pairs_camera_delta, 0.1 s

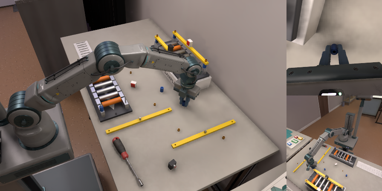R 200 36 1114, 0 69 72, 80 44 -42, 17. Base. Camera 843, 1 -69 -72

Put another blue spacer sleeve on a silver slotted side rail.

position x=-3 y=-6 z=-6 grip=-17 | base forward=+0 left=+0 turn_left=+0.0
